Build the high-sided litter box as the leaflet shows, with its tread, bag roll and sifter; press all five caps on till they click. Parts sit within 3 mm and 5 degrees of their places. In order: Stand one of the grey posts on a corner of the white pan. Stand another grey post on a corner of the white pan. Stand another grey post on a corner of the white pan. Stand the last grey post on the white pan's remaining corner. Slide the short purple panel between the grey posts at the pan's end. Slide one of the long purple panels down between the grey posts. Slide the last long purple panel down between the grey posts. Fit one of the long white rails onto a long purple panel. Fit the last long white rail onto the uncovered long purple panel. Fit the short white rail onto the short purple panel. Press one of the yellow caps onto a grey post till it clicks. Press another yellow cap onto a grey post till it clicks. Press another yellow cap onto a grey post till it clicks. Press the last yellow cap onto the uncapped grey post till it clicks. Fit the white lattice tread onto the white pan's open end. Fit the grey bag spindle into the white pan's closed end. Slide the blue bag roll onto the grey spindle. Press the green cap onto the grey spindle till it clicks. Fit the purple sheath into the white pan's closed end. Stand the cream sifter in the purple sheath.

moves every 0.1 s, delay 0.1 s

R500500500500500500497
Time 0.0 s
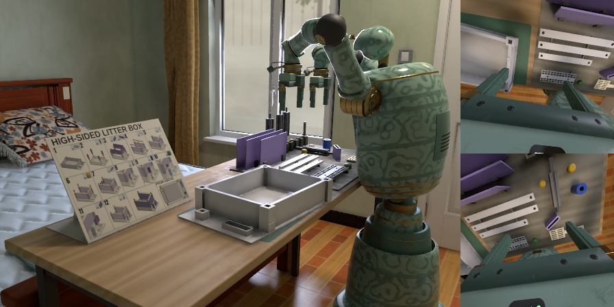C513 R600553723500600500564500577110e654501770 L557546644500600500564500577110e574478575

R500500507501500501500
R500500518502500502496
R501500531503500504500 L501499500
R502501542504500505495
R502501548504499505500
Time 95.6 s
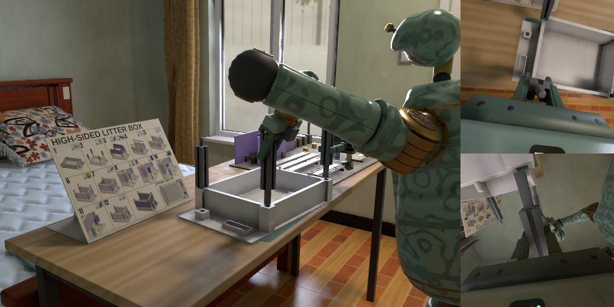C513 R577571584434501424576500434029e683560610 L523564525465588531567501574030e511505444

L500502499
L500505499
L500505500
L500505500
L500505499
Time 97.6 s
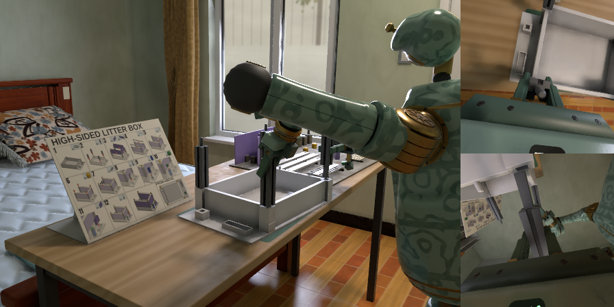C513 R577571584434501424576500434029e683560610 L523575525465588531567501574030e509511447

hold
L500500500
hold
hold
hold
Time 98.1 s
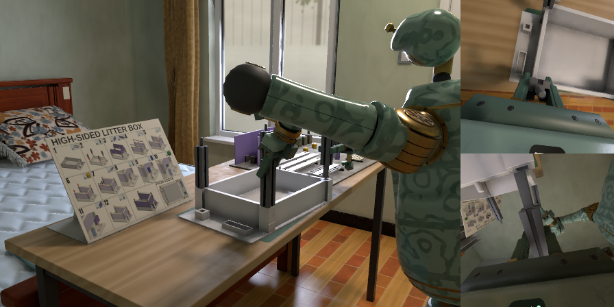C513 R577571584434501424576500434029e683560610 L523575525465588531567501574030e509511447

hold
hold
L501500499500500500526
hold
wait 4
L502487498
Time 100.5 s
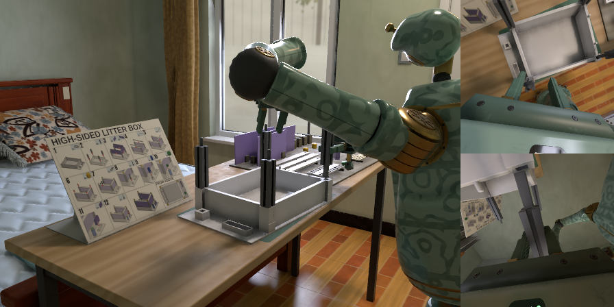C513 R577571584434501424576500434029e683560610 L526547533486593535596504528047e511505445

L500495509497517499500
L501494509497517499497
L501495509497517499500
L500496509498517500500
L500496509498517500500
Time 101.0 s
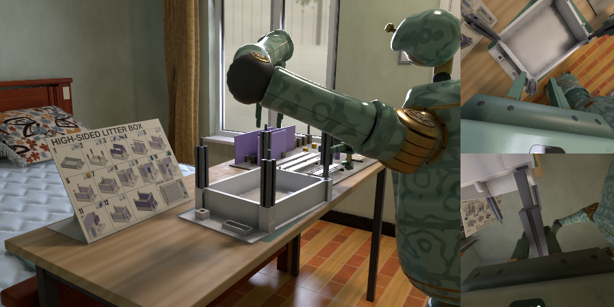C513 R577571584434501424576500434029e683560610 L526544538499595532600503495044e510507452

L500496508497517499497
L500496507497516499500
L499495507498514500500
L499496505498511500500
L500497503498507500500
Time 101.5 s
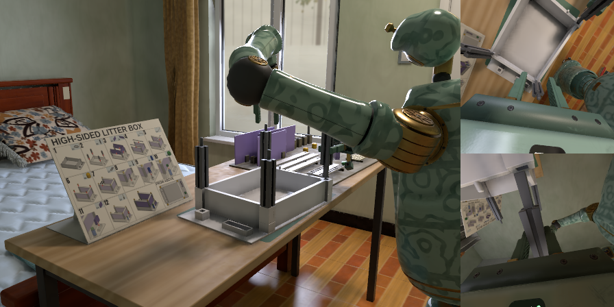C513 R577571584434501424576500434029e683560610 L526542543509596526593501464041e510508459

L500498502499503500500
L501499500500501500503
hold
hold
L500499500500500500496
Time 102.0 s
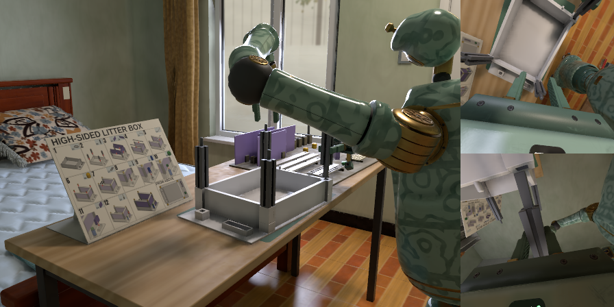C513 R577571584434501424576500434029e683560610 L526541544511597523591500457044e511508462

hold
hold
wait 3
L501500499
hold
hold
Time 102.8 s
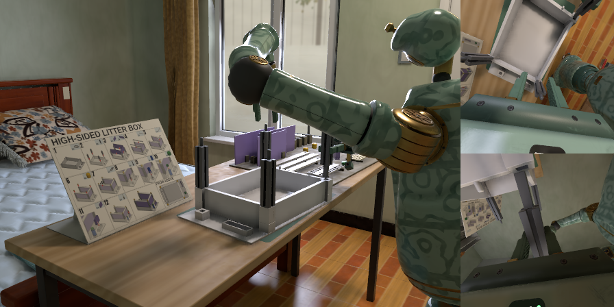C513 R577571584434501424576500434029e683560610 L526541544511597523590500457040e511508462

hold
R501500499
R502500497
R502500496
R501499497499500500500
R501499498
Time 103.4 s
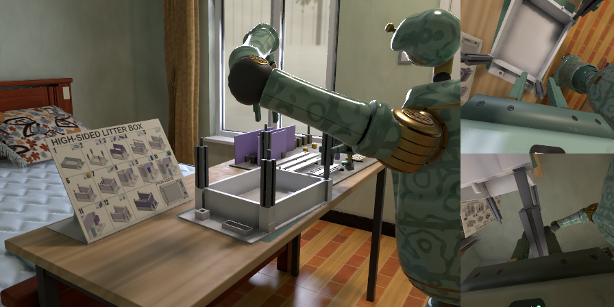C513 R577571583434501425575500434029e684560610 L526541544511597523591500457040e511508462

R501500499
R501502500
R500504500
R500505499
R500505500
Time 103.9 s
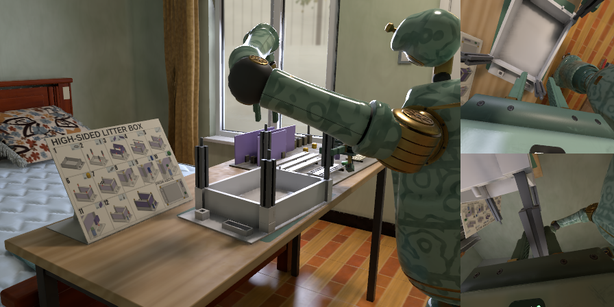C513 R577573583434500424576500434029e684560610 L526541544511597523591500457040e511508462

R500499499
hold
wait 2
R500500500
hold
hold
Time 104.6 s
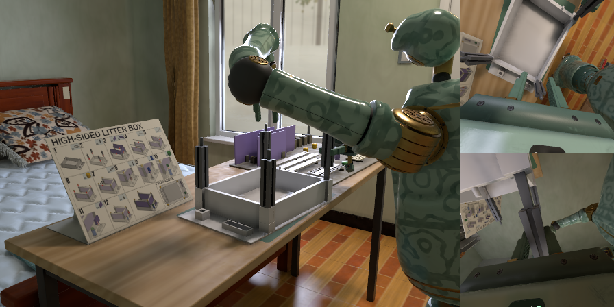C513 R577573583434500424576500434029e684561610 L526541544511597523591500457040e511508462

R500498500
R500497500500500501500
R501498500
hold
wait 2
R500501500
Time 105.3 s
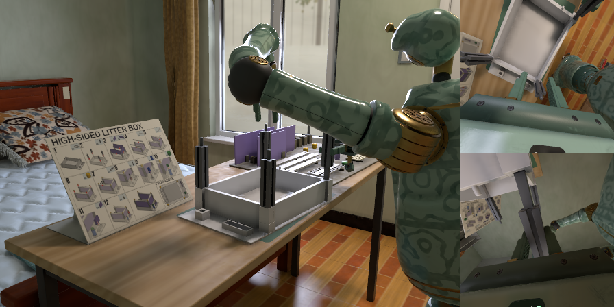C513 R578572583434500424576500434029e684561610 L526541544511597523591500457040e511508462

R500503500
R500504499
R500505499
R500505499
R500505499
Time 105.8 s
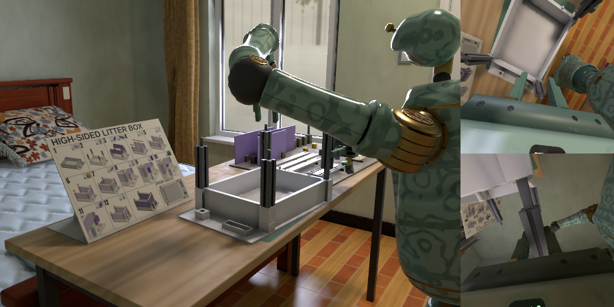C513 R577574583434500424576500434029e684561609 L526541544511597523591500457040e511508462

R499506499
R500506499
R500505499
R500505499
R500505499
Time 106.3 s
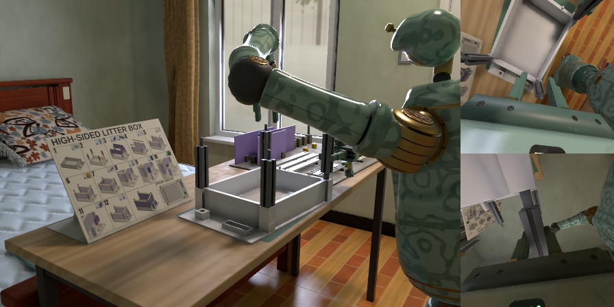C513 R577578583434500424576500434029e683563609 L526541544511597523591500457040e511508462

R500505499
R500504499
R500504499
R500505499
R500505499
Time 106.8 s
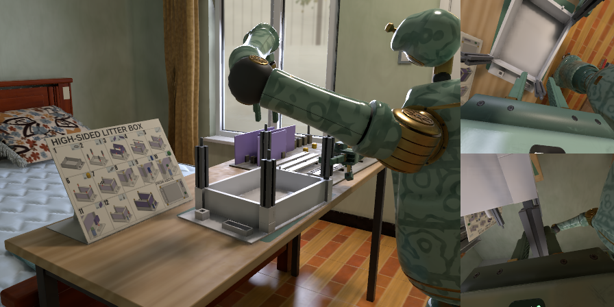C513 R577580583434500424576500434029e683564609 L526541544511597523591500457040e511508462

R500505499
R500505499
R500505499
R500504499
hold
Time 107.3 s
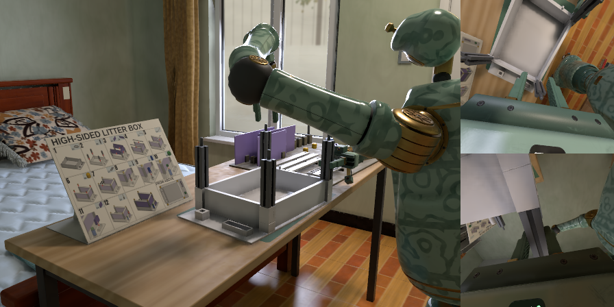C513 R577583583435500424576500435029e682565608 L526541544511597523591500457040e511508462

R500499499
hold
hold
hold
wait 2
R500500499500500500526
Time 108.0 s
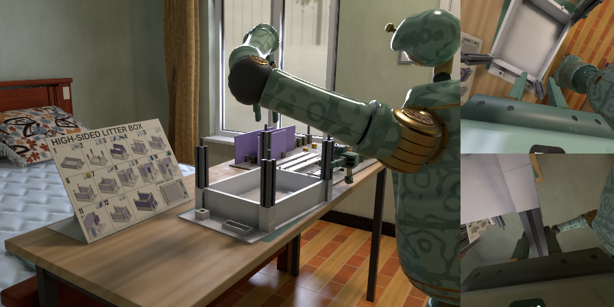C513 R577583583434500424576500434029e682565608 L526541544511597523591500457040e511508462

hold
hold
R500499500
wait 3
R509500509
R518500519
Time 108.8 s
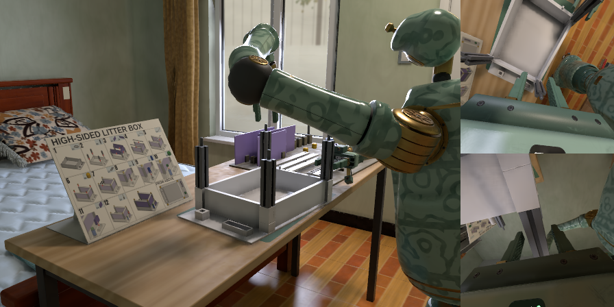C513 R577583583434500424576500434055e682565608 L526541544511597523591500457040e511508462

R523498525501500499500
R523496526504500497500
R517493519507500494500
R509491511510499491500
R506490507513499489500
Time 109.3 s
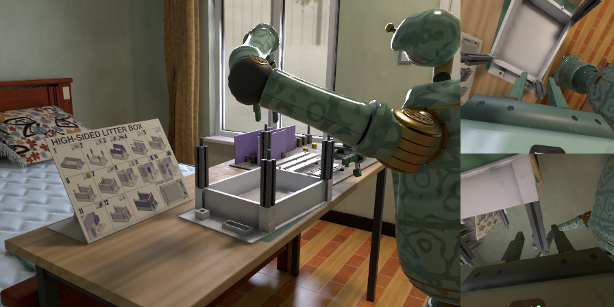C513 R588582594434508425575500434055e689559609 L526541544511597523591500457040e511508462

R505490506514500488500
R505490505513500488500
R505489505513500488500
R505488506514500488500
R505489506514500489503
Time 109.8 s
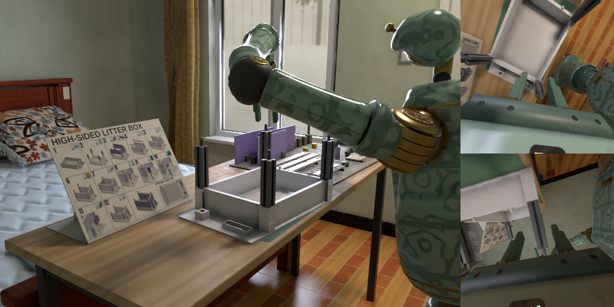C513 R590577598439537429576499435055e691549610 L526541544511597523591500457040e511508462

R504491504514500489500
R502494502513500488490
R500496500513500488500
R500497499514500488490
R500497499514500488500
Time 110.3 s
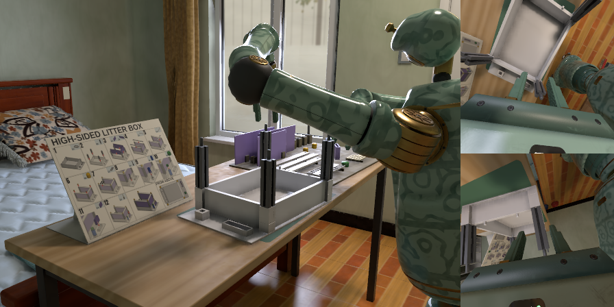C513 R592573600452568445575499434048e688543612 L526541544511597523591500457040e511508462

R500497498514500488495
R500497500514500488500e483486505
R500497500513500488495
R499496500513500488500
R499496499514500488496
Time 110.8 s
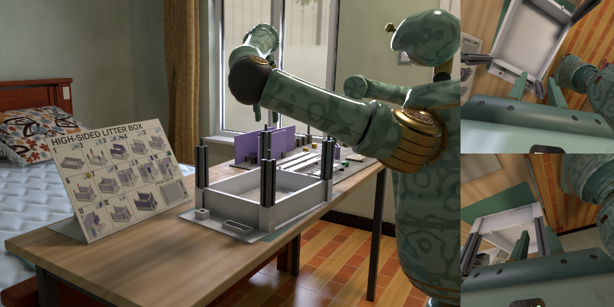C513 R592571600471589465575499434034e679537615 L526541544511597523591500457040e511508462

R500496499514500489500
R501495500514500489496
R500495501513500489500
R500495501511500490500
R500496500508500492500
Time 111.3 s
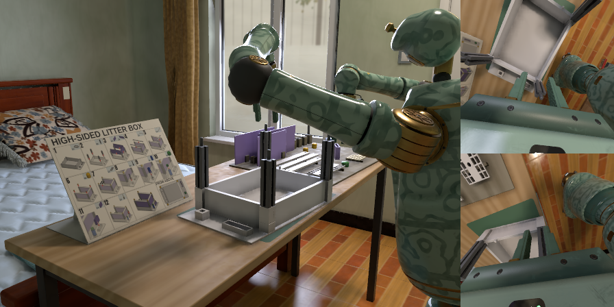C513 R592569600491599490574500433026e667529616 L526541544511597523591500457040e511508462

R501497499506500495500
R501499499504500498500
R501500499501500499503
hold
R500499500500500500495
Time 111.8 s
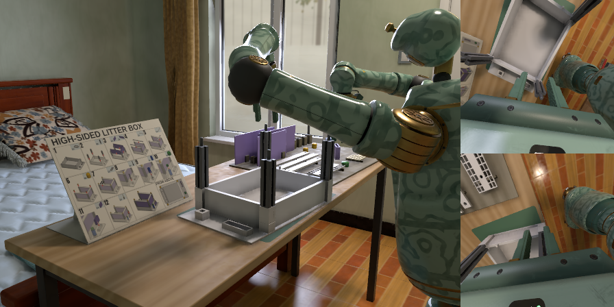C513 R592568600500600499574500433029e662525616 L526541544511597523591500457040e511508462

hold
hold
hold
R501498500 L501497499
R501494499e502492498 L501492499e502494499
R501486499e502483496 L501485499e504488499
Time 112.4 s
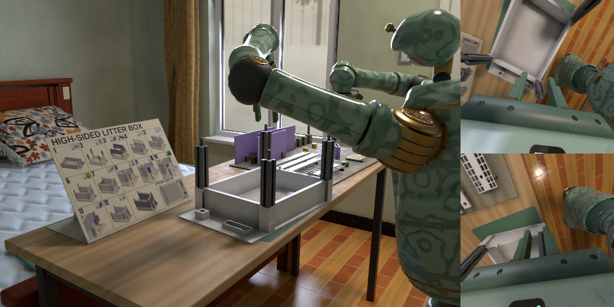C513 R592568600500600499574499433024e662525616 L526541544511597523591500457040e511508462

R501479498e502478495 L502479498e505483499
R501475499e503474494 L502475499e506480499
R501473500e503471493 L501473500501500501500e507477500
R501475499e502473494 L501476499e506479499
R500478499501500501500e502476494 L500478499e506479500
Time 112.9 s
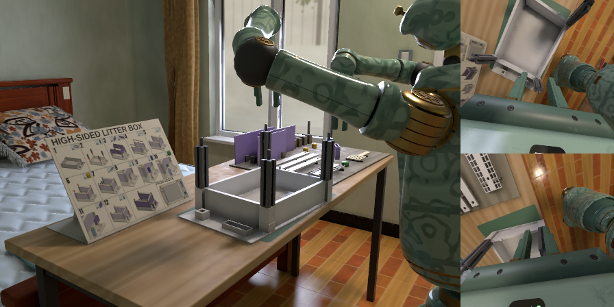C513 R592558600500600499574499433024e663512613 L527531543511597523590500457040e514498461

R500478500e502476495 L500478500e506479500
R500478500500500500500e501476495 L500478500e506479501
R501480499e501478495 L501480500e505481501
R500480500e501477495 L500480500e505481501
R500479500e501476495 L500478499500500500500e505479500
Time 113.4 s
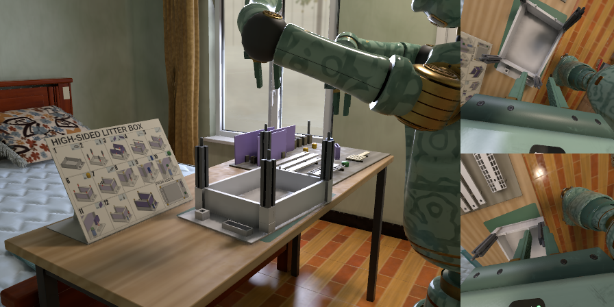C513 R592546600500600500574500433024e664498610 L527518543510597524590501457040e517487461

R500478500e501476495 L500478499e505480501
R500478500e501475495 L500478500e505480502
R500481500e500476495 L500481501e504481501
R500485500e500479496 L500486500e503484501
R500492500499500500500e500487498 L500493500e502490501
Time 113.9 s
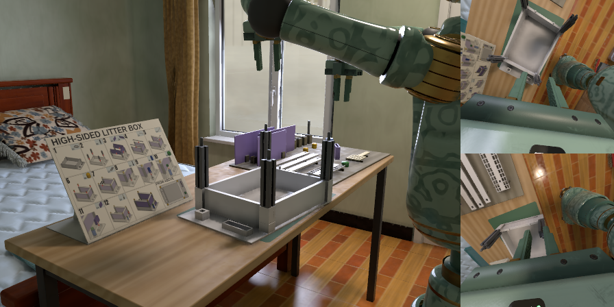C513 R592533600500600500574500433024e664485607 L526505543511597524590501457040e520476462

L499497500500500499500e501497501
R500499500500500500500e500499500 Le500501501
L500499500
L501498499500500501500
R501499499
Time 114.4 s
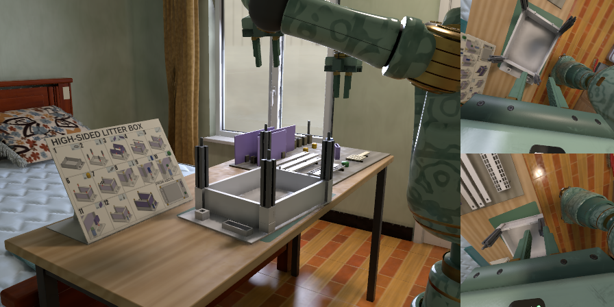C513 R592531601500600499574499433024e664481606 L526504544512597523590499457040e521474462

L501499500
B501498500
B503496499
B504494499
B506492499
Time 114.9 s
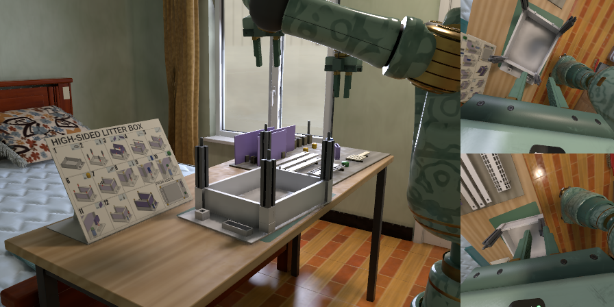C513 R592531601500600499574499433024e664481607 L526504545511597523590500457040e521474463

B507489499
B509487498
B510485498
B511483497
B513481497
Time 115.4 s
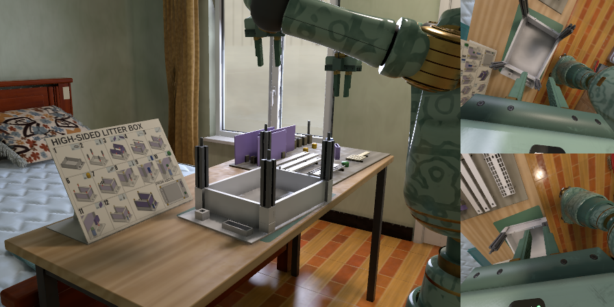C513 R594531609500600499574499433024e666481615 L528504553511597523590500457040e522474471

B515479497
B516477497
B517475497
B518473496
B519472496
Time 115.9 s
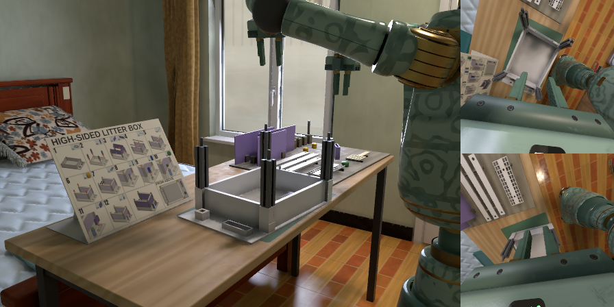C513 R597531624500600499573499432024e670481629 L530504569511597523590500456040e524474487

B520471496
B521469495
B522467495
B523466495
B524465495
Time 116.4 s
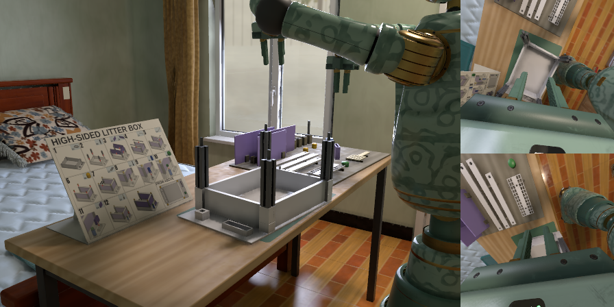C513 R602531643500600499572499431024e675481648 L534504588512597523589500454040e527474509

B524465495
B525463495
B525462495
B525463495
B526462494
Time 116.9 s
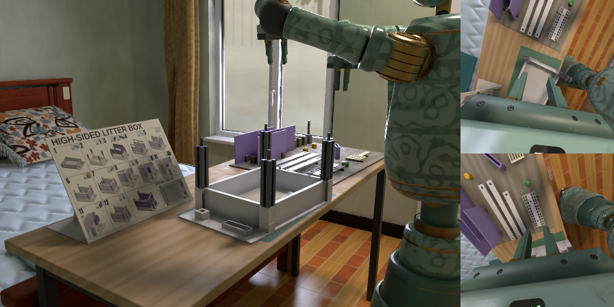C513 R610531670500600499570499429024e682481672 L541504617512597523588500452040e531474535

B526462494
B526462495
B526461495
B526461494
B526462494
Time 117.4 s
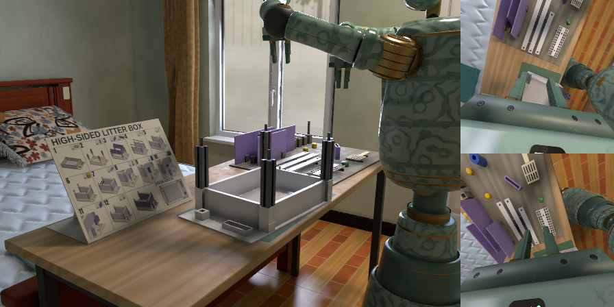C513 R617531696500600499569499428024e690481696 L547504644513597522587500451040e536474563

B526462495
B526463495
B525464495
B524465495
B523465495
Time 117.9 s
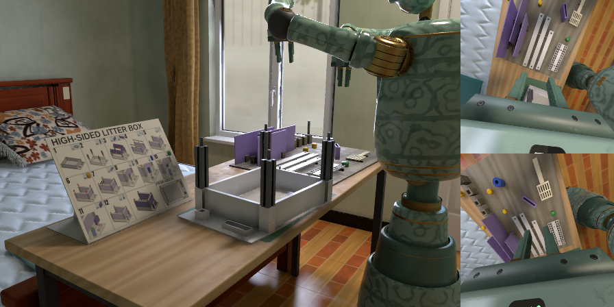C513 R625531721500600499567499426024e698481720 L554504671513597522586500449040e541474590

B523466495
B522468495
B521469496
B520470496
B519472496
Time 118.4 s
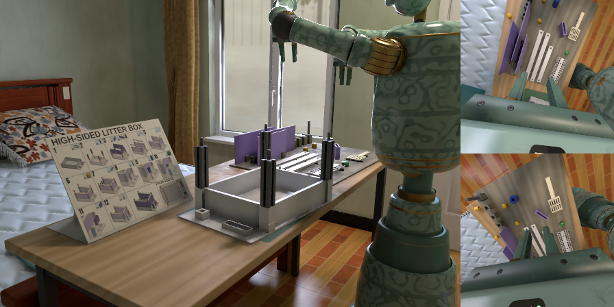C513 R633531743500600499566499425024e705481741 L561504694513597522585500447040e546474614

B518474496
B517475496
B516477497
B514480497
B512481497
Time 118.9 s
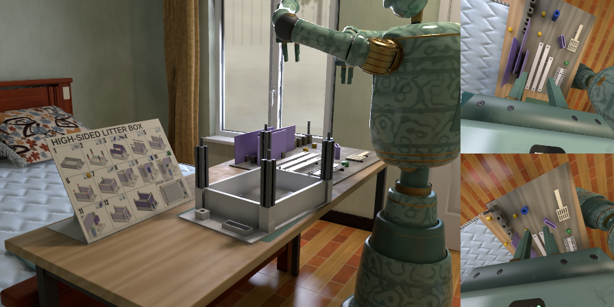C513 R639531760500600499565499424024e711481757 L566504713514597522584500446040e551473632

B511483498
B510485498
B509487498
B507490499
B506492499
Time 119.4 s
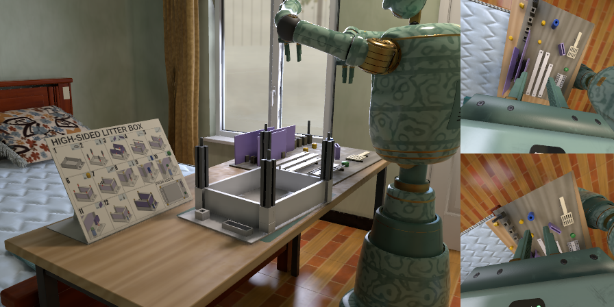C513 R643531771500600499564499423024e716481767 L570504724514597521584500445040e554473644

B504495499
B502497499
hold
hold
hold
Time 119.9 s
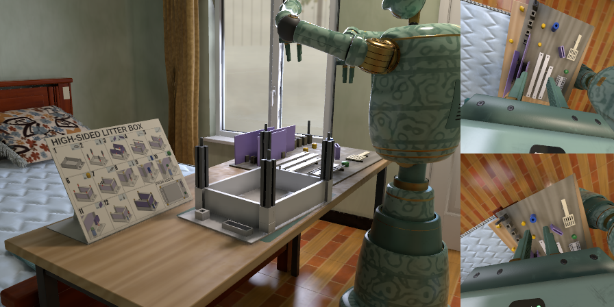C513 R644531774500600499564499423024e717481770 L571504727514597521583500445040e554473647

hold
hold
L497510497499501501500
L493521493498501502500
L489532490496501502500
L486539488495502503500
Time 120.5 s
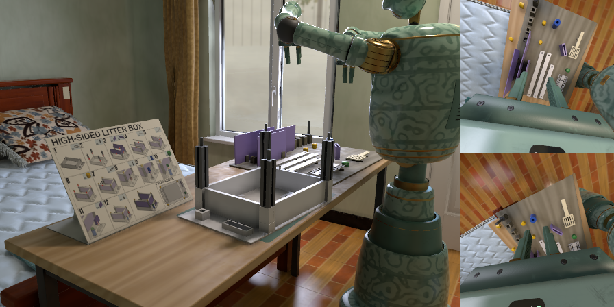C513 R645531774500600499564499423024e717481770 L570509726513597520583501444040e553476646

L485542488495503504500
L485542489495503504500
L483542488495502504500
L482540487495502504500
L484540488495502504500
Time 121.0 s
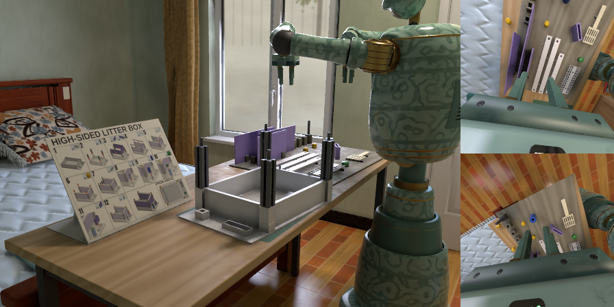C513 R644531774500600499564499423024e717481770 L561532720507599510580500440040e549487643

L486542489495502504503
L486543491495502503500
L487542492496502503491
L489541494
L491541496499500501495
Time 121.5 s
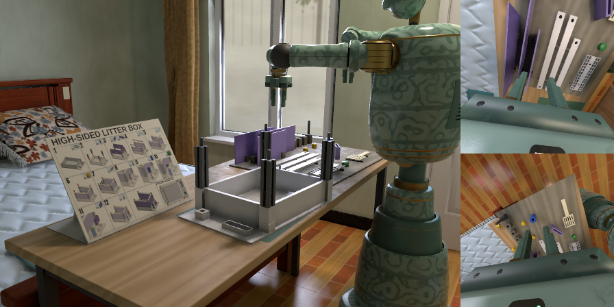C513 R644531774500600499564499423024e717481770 L553555715501600501578500437032e548499642

L493538498500500501500
L495535500500500501497
L496528500
L496519500501500500500
L498510499
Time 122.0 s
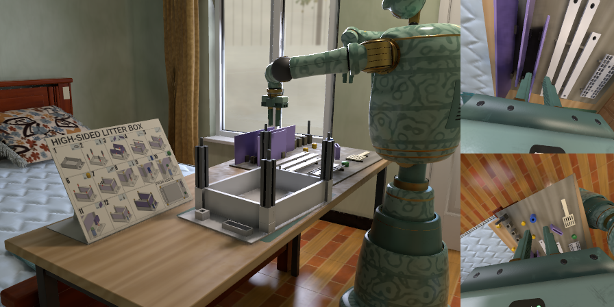C513 R644531774500600499564499423024e717481770 L549575714500600499578500437024e549510642

hold
hold
hold
L500499500
L500501500
L500513501
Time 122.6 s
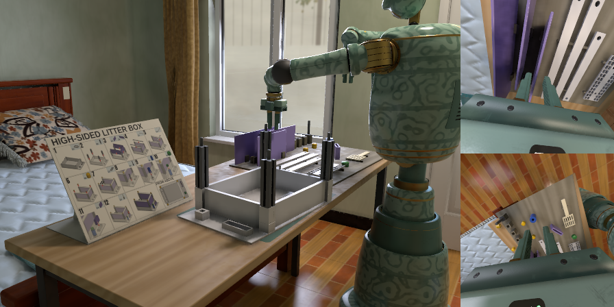C513 R644531774500600499564499423024e717481770 L548578714500600500578500437024e549512642

L500527502500500500492
L500533501
L500531500
L500519500
hold
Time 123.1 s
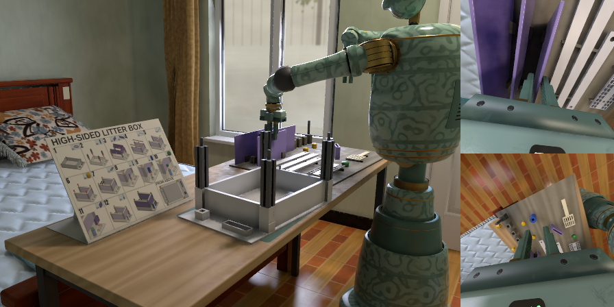C513 R644531774500600499564499423024e717481770 L548591714500600500578500437016e552519644

hold
hold
L500500499500500500484
hold
hold
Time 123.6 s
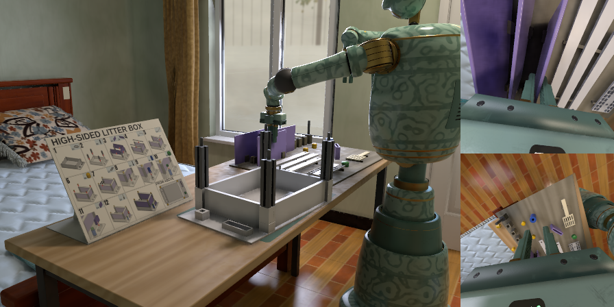C513 R644531774500600499564499423024e717481770 L548593714500600500578500437006e552520644

hold
hold
hold
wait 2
L498487501
L498473501
